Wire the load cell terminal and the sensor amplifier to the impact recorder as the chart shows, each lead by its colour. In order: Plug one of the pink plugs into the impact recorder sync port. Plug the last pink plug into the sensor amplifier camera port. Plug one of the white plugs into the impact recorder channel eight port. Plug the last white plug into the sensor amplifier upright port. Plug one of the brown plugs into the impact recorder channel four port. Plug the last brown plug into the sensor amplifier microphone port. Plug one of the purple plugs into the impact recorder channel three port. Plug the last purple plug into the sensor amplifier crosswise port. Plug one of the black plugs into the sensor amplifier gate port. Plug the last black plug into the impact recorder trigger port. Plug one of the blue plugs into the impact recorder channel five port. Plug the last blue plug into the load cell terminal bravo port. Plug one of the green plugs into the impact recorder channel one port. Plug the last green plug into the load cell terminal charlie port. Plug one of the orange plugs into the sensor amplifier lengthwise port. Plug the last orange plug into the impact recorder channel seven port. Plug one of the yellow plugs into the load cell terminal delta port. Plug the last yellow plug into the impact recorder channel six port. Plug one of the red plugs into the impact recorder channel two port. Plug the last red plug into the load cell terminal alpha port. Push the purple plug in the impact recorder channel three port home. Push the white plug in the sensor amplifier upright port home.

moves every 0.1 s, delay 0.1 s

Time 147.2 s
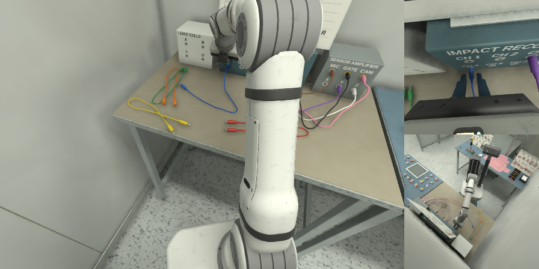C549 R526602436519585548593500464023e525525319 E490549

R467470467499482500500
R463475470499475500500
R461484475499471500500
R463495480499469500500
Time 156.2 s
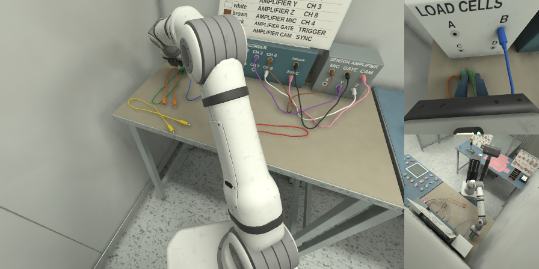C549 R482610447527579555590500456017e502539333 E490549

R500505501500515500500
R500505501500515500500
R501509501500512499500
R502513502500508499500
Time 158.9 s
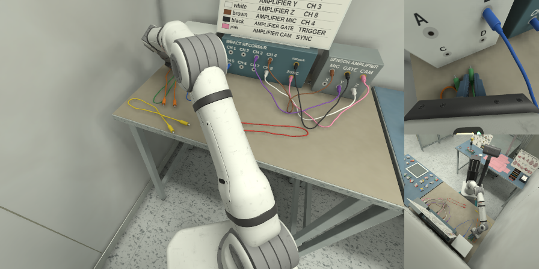C549 R484617449542579546574500433011e498547341 E490549

hold
R499491499
R497480496
R497468488499499501500
R499461479498498502500
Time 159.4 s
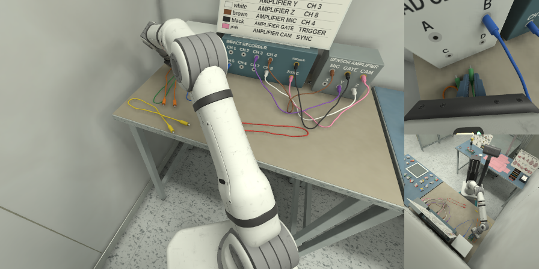C549 R483611448542579546574500433011e499544338 E490549

R505464464497497503500
R511471452496495503500
R521477449495492503500
R531482453495490503500
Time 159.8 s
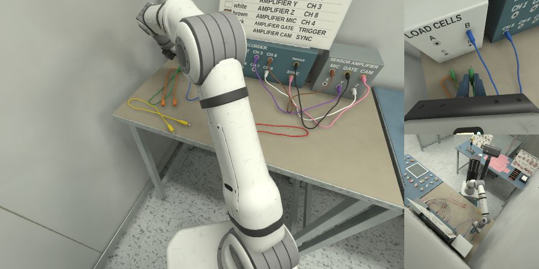C549 R486597431535582545579500438011e507528320 E490549

R544489467498489501500
R554493483501488499500
R557494503504489498500
R554494518506492497500
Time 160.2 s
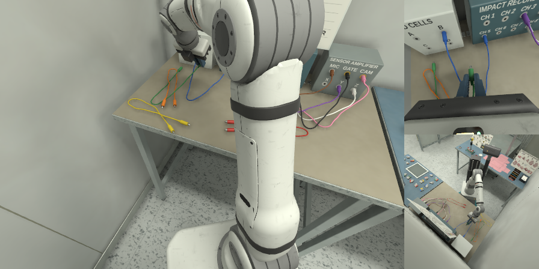C549 R506592419526583549588500453011e520518305 E490549

R544499527506495496500
R532505531504497497500
R520508527
R511508519501500500500
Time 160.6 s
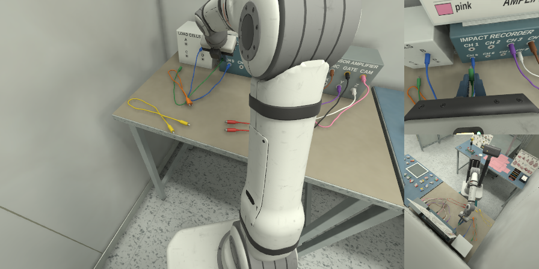C549 R524593431525579556592500460011e524521310 E490549

R504504509
hold
hold
R500499500
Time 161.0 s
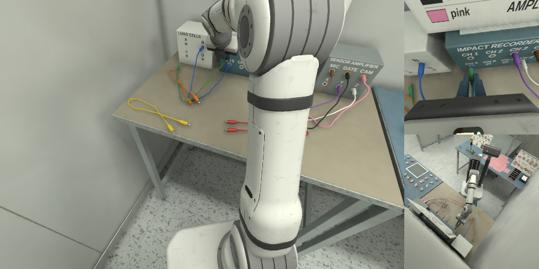C549 R526594434525578557591500460011e524521313 E490549

hold
hold
R500500501
R504500505
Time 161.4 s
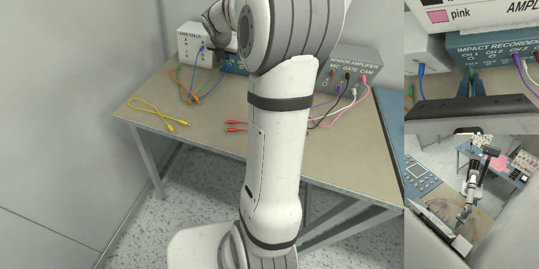C549 R526594434525578557591500459011e524521313 E490549

R507500509
R507500511
R505499510
R504499509
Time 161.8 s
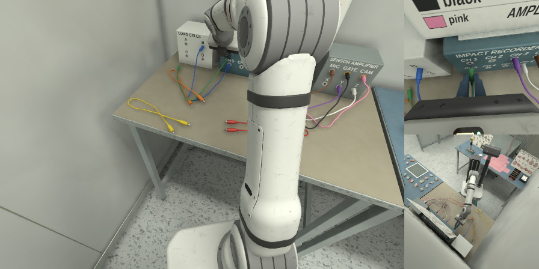C549 R528594438525578557591500459011e525523316 E490549

R504500508501500499500
hold
R503500505
hold
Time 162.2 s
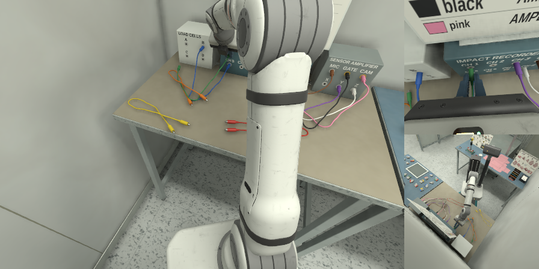C549 R529594440525578557592500460011e525524318 E490549

hold
hold
R504500507
R505501509
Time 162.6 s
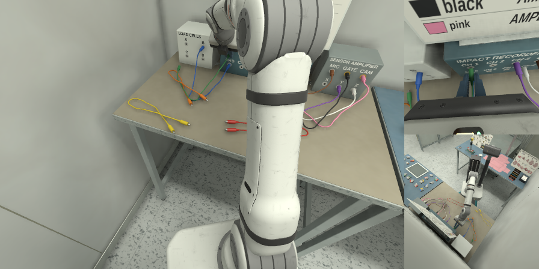C549 R529594440525578557592500460011e525524318 E490549

R505502509
R505502509
hold
hold
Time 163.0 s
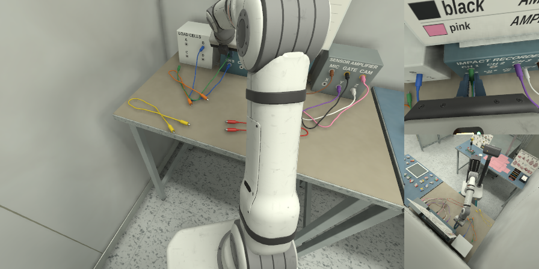C549 R529594441525579556592500460011e525524320 E490549

hold
hold
R503501503
R500500498
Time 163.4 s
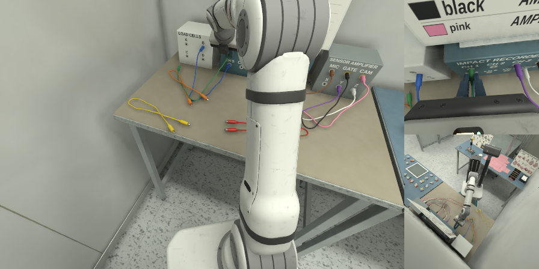C549 R529594441525579556592500460011e525524319 E490549

R500500497
hold
hold
R500499497499500500511
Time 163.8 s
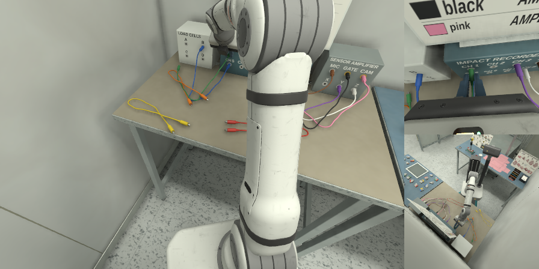C549 R529594440525577558592500460011e525524317 E490549

hold
hold
hold
R498497497
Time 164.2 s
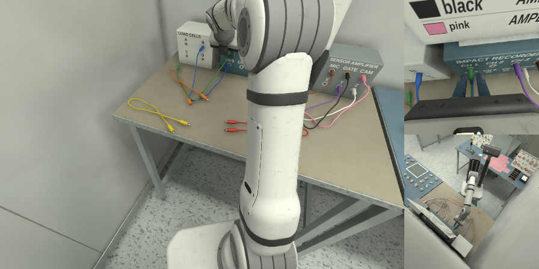C549 R529594440525578558592500460022e525523317 E490549

R496491492
R490485484499500501500
R481481477498499501500
R467486475496497501500
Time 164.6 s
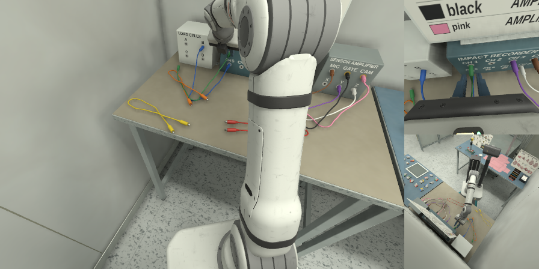C549 R525590435525578557592500460022e524521311 E490549

R453499478494494502500
R445508487493491503500
R442507497494489502500
R442506509496488501500
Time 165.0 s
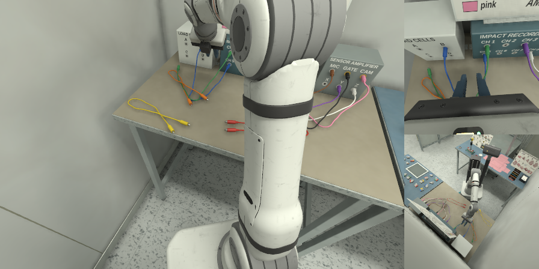C549 R505589427517583553595500470022e519521310 E490549

R444509521498488501500
R450514529498489501500
R458521534498490501500
R468528535498492501500
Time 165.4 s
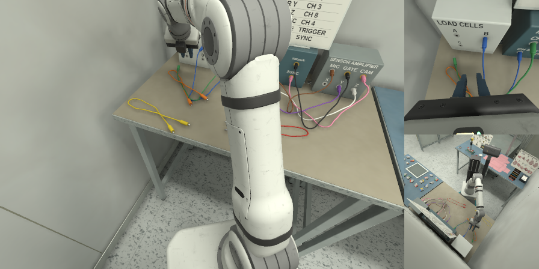C549 R484592435509585551599499484022e512527320 E490549

R479531531499495501500
R488528524500497500500
R495521516
R499513508
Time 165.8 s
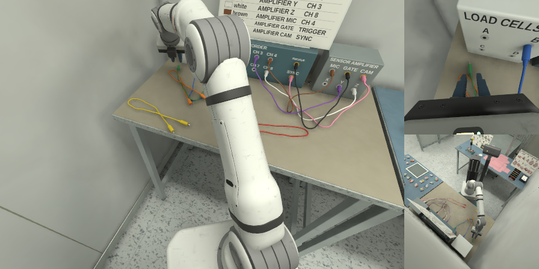C549 R473606449504587550600499493022e505540335 E490549

R501505503
hold
hold
hold
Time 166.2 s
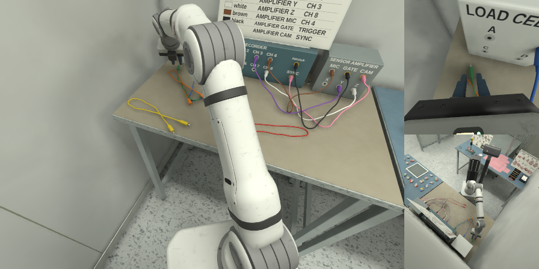C549 R474608451504587550600500493022e505540336 E490549

R500506504500498500500
R500513508500497500500
R501517509500497500500
R501516507
